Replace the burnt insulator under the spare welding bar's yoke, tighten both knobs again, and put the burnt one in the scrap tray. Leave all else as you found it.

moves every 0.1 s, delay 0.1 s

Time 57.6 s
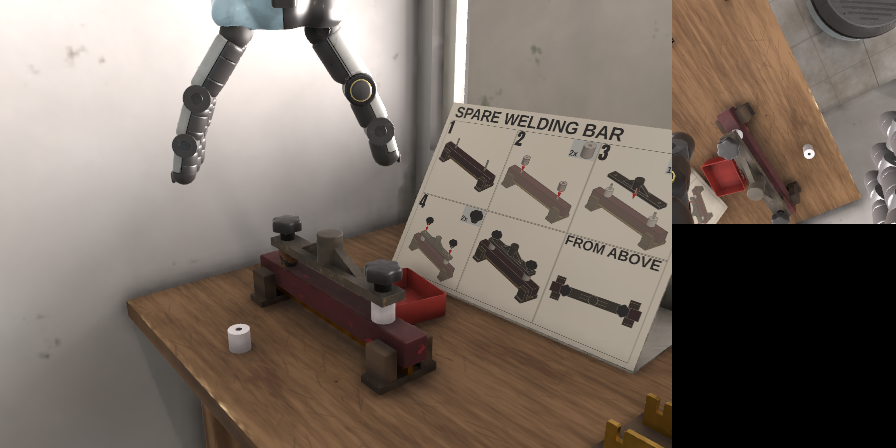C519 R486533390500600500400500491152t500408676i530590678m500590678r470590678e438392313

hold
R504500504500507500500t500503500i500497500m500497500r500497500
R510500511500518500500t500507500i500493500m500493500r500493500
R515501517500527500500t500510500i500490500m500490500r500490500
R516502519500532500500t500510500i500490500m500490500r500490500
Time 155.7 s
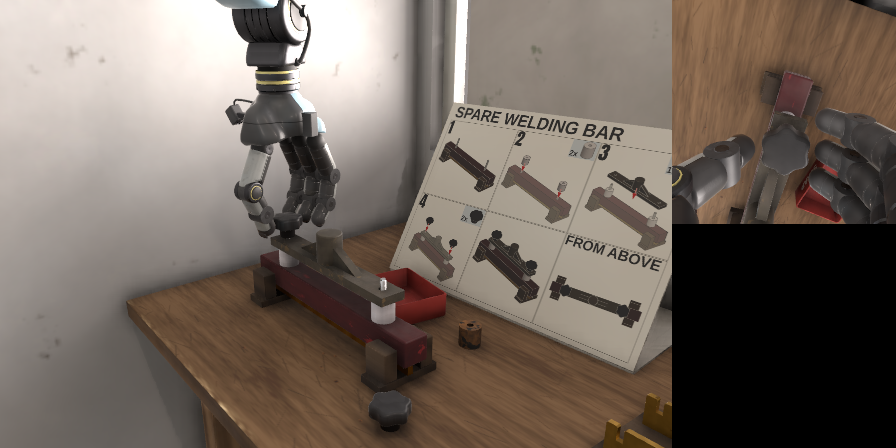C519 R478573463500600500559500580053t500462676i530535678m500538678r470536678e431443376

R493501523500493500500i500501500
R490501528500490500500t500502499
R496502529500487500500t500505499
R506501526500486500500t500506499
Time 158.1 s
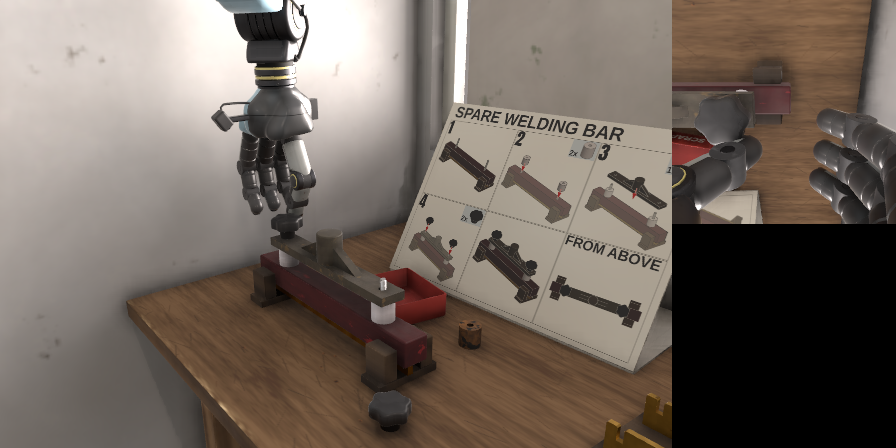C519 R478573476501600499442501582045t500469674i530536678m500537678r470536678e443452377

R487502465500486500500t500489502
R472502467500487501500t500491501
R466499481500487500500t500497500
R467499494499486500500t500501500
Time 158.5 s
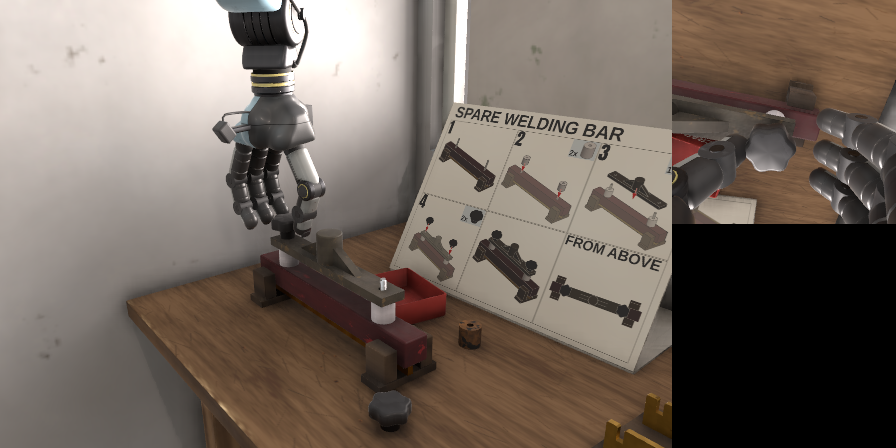C519 R473573463501600500426500568058t500455676i530536678m500537678r470536678e442440370

R471499507499486500500t500504500
R479498516500486501500t500506500
R491499524500486501500t500509499
R505500529501485500500t500509499
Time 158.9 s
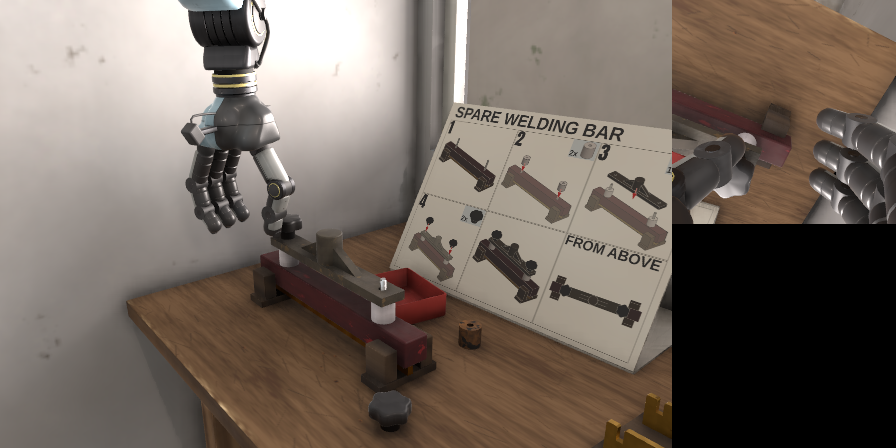C519 R461573466500600500415500552056t500457676i530536678m500537678r470536678e440442372

R518503522500485500500t500503500
R524501511500485500500
R527500498500485500500
R525501486500485500500t500496501
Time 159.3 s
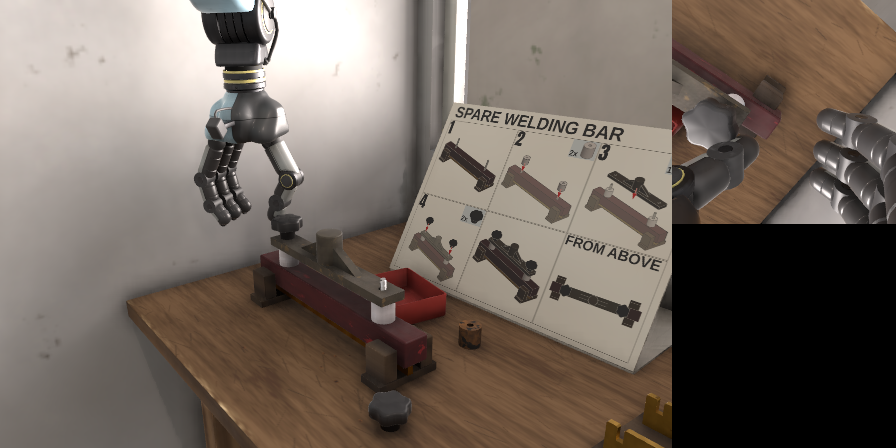C519 R468573474501600500405501532047t500466675i530536678m500537678r470536678e445449374

R518500474500486500500t500494501
R510499465500486500500t500493501
R497500458499487501500t500495500
R485499464500487501500
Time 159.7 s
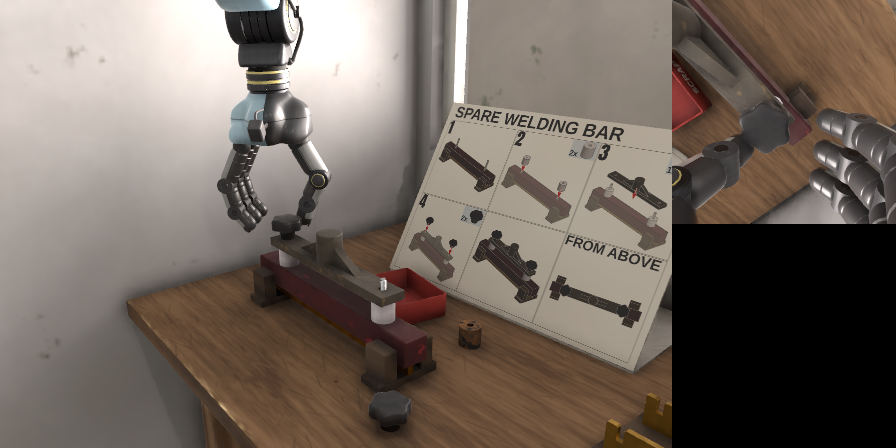C519 R475573464501600500401501511056t500457677i530536678m500537678r470536678e451441367

R477500477500487500500t500503499
R473501489500487500500t500506499
R473500502499486501500t500508499
R477500515500485501500t500510499
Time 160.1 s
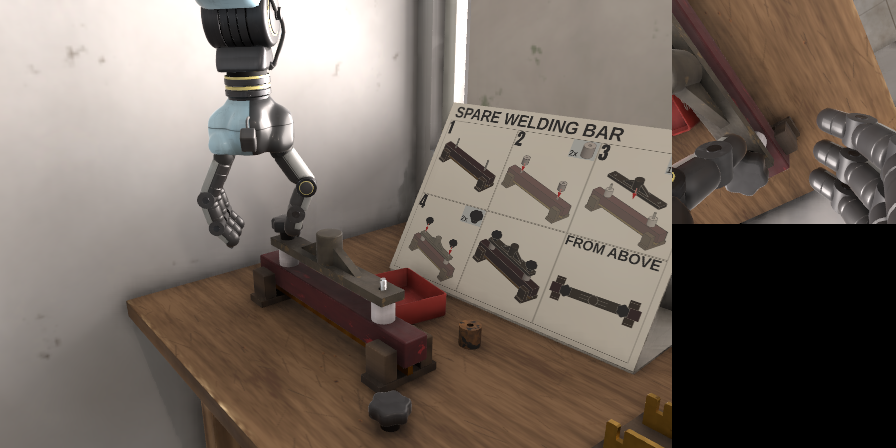C519 R468573455501600501400501494060t500454676i530536678m500537678r470536678e450435363

R485500528501484500500t500510499
R498501532500483500500
R514503521499484501500t500497501
R524501511500485501500t500496501
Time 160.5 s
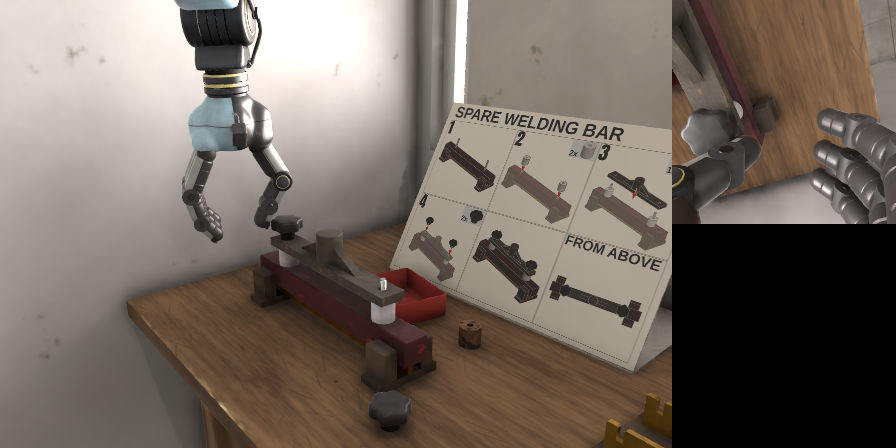C519 R462573464501600500404501471046t500468675i530536678m500537678r470536678e450442368

R531501498500486500500t500494501
R531501489500488500500t500494501
R531500487500500500500t500492501
R527501488500513500500
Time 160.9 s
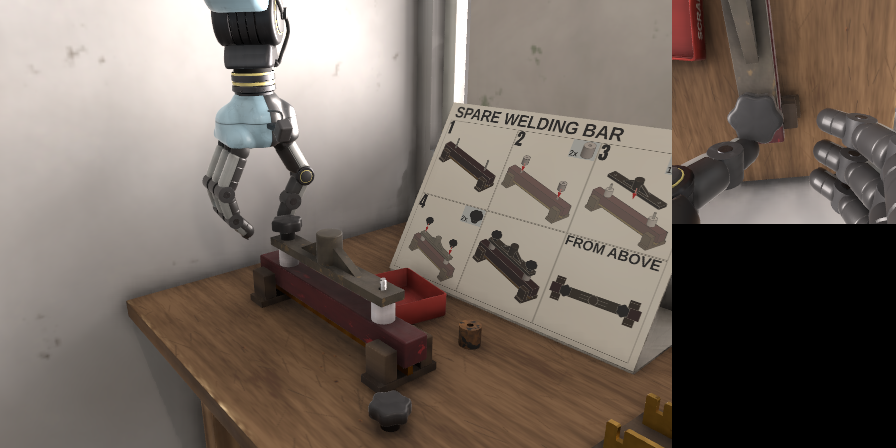C519 R473573465500600500412500453052t500461676i530536678m500537678r470536678e457445366

R513500497500513500500
R501500501t500501500
hold
Rt500502500
